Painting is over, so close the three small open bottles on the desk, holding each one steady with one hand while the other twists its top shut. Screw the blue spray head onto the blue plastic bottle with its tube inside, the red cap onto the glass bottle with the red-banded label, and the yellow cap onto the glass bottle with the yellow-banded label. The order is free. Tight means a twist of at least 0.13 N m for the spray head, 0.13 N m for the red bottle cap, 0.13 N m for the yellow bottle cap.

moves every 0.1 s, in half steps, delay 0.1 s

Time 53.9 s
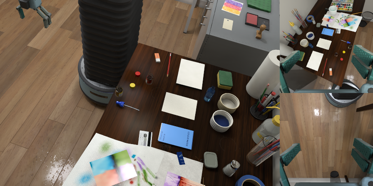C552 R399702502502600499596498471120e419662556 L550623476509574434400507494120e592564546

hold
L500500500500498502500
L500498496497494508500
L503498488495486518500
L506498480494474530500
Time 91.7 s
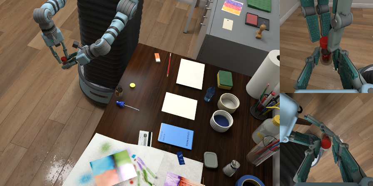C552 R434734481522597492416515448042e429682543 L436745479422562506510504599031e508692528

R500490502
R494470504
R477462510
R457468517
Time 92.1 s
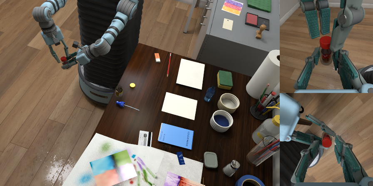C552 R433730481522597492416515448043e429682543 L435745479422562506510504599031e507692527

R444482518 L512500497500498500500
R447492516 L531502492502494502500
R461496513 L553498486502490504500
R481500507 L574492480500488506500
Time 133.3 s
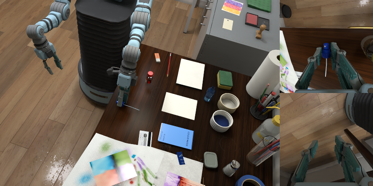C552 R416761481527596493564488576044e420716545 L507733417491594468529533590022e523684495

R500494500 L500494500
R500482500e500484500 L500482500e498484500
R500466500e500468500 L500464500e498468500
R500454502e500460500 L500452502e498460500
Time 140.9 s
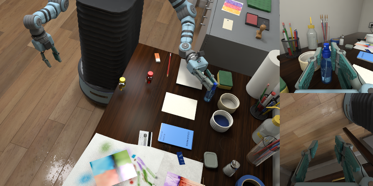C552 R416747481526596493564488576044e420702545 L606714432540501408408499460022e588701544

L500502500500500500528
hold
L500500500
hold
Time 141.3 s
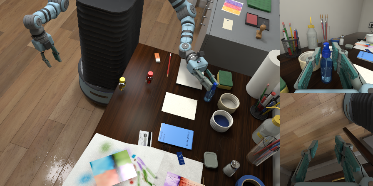C552 R416747481526596493564488576044e420702545 L606714432540501408408499460045e588701543

hold
hold
L498500504
L493500515
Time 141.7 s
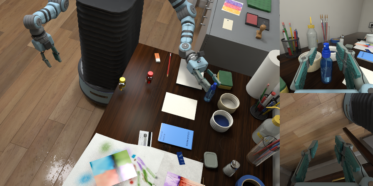C552 R416747481526596493564488576044e420702545 L606714432540501408408499460050e588701544

L488504527502502500500
L486524529512508499500
L490546525522518496500
L505556516534532497500
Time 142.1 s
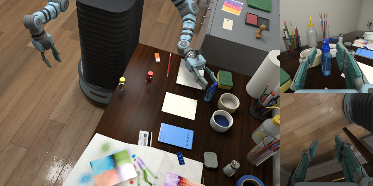C552 R416747481527596493564488576044e420702545 L604718438536507407407502464050e593697549

L517552507544542502500
L520534504548542504500
L514512501542534505500
L508500501532524507500
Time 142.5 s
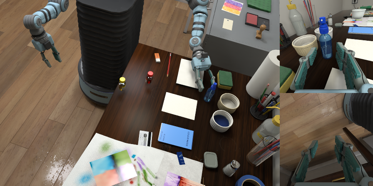C552 R416747481527596493564488576044e420702545 L606727440509535407401509494050e602678546

L506498504522516506500
L506502506516510503500
L506502504510510503500
L504500502504510502500
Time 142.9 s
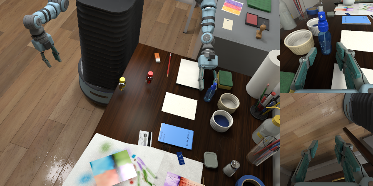C552 R416747481527596493564488576044e420702545 L607727440496549413400505507050e603671544

L506498504502510504500e500502500
L510494505498514506500
L514490501491518509500
L510486501487516509500
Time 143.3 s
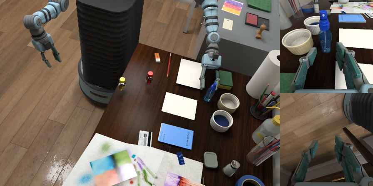C552 R416747481527596493564488576044e420702545 L609726441485548414402501518050e602674544

L506490500485512507500
L502494500490506505500
L500498500496502502500
hold
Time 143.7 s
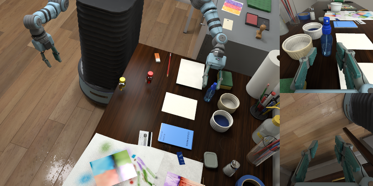C552 R416747481526596493564488576044e420702545 L610724441476541412403497525050e601678543

hold
hold
L498500494498500500500
L495502484
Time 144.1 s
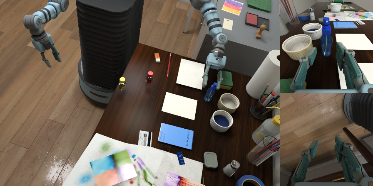C552 R416747481526596493564488576044e420702545 L610724441476540412403498525050e600679543

L494506475
L492508469
L493508465500498500500
L493508467
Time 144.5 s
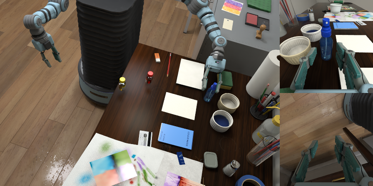C552 R416747481526596493564488576044e420702545 L609726435475540412403498526050e594686537

L492508473
L493506481
L497504490
hold
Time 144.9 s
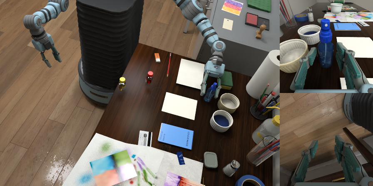C552 R416747481526596493564488576044e420702545 L607727430476540411403498525050e590689531

L500500500502500500500
hold
hold
L500498500500500500460
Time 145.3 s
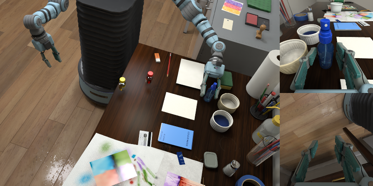C552 R416747481526596493564488576044e420702545 L607727430476540412403498525050e590688530

L500498500500500500460
L500500500500500500460
L500500502500500500466
L500498502
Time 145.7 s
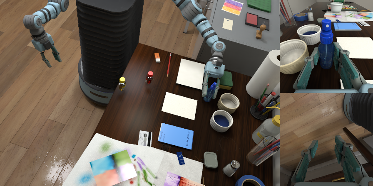C552 R416747481526596493564488576044e420702545 L607727430476540412403498525033e590688530

L502490500
L502478498
L500466500
L500462502
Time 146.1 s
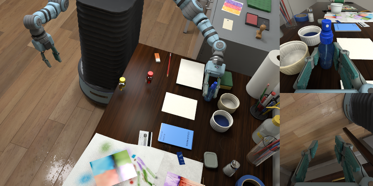C552 R416747481526596493564488576044e420702545 L608724430476541412403498525033e592686532

L500466502498500500500
L498474502
L498486502
hold
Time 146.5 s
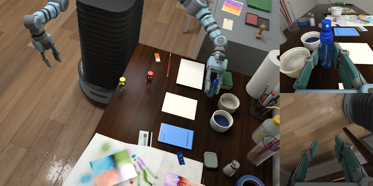C552 R416747481527596493564488576044e420702545 L608718430477540411403498525033e595683535

L500498500
hold
hold
L494498500500502502500
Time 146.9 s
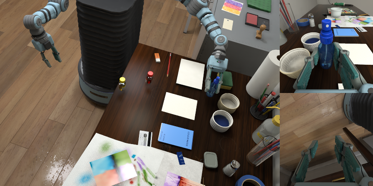C552 R416747481526596493564488576044e420702545 L608717430476540412403498525033e595683535

L472496498502510504500
L442490497501518508500
L410482497501528512500
L386478497499538516500
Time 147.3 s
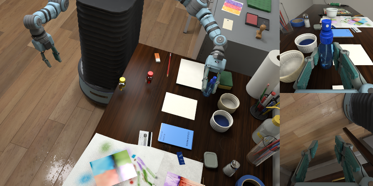C552 R416747481526596493564488576044e420702545 L599716429467540414406493534033e594684534

L370476498499542516500
L369478502499540516500
L369478508499542514500
L372478514499544512500
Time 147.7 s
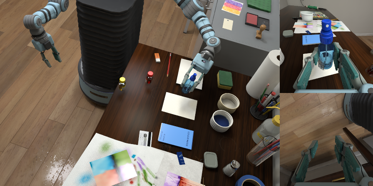C552 R416747481526596493564488576044e420702545 L572712429440534428421484559033e589688529

L372478518499544510500
L376480522499544508500
L377486532502546504500
L384494545504548498500
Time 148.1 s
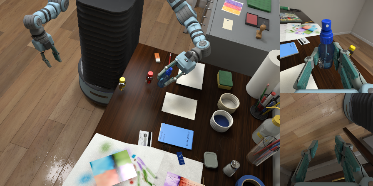C552 R416747481526596493564488576044e420702545 L544708434418529451444480581033e579693522

L393506562507552493500
R502498500498498500500 L400516574509554487500
R505488492494482500500 L399522580509554483500
R507476483490464501500 L399524578510550481500
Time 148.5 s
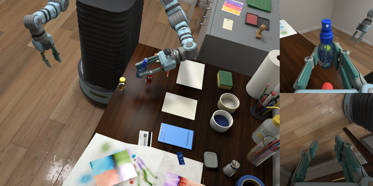C552 R416747481527596492562489578044e420701544 L521710448409538485476478595033e569697516

R512462473484444505500 L394526568507542483500
R515452465478428504500 L389530557503534484500
R517450465475422506500 L389536539499524490500
R517450469475420506500 L388546523496514494500
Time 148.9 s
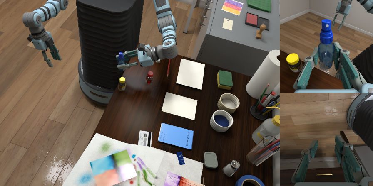C552 R420738474528596492521502598044e421694538 L498717461414549512500477597033e552703514

R518452473475420508500 L387558511496504494500
R518456477477422508500 L389564503493498493500
R518460481479422508500 L390566497487496493500
R519462485479420508500 L390566493481494490500
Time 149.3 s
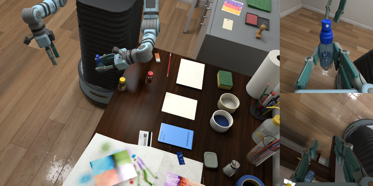C552 R426728468527596492461518590044e423685533 L473730463416553514504480598033e532708515

R519466487479420508500 L392560491473494490500
R515472491481426509500 L400546496469498491500
R515476493485436509500 L405532504475504492500
R510482495489454507500 L415518513485510493500
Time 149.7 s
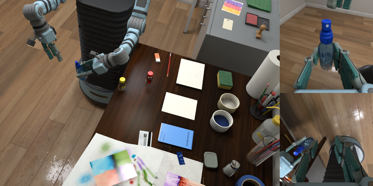C552 R431721467524597493417524550044e425678531 L450742463419559503503499600033e515708519

R506492496494476502500 L434506517493510493500
R502498498498492500500 L453500514496508496500
L475500508498506498500
hold
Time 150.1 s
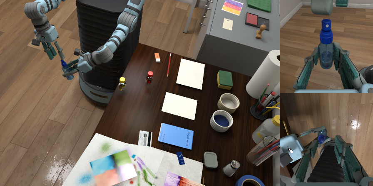C552 R432719467523597494409524535044e425677530 L437744466422562506510503599033e508703518

L500498500
hold
hold
hold
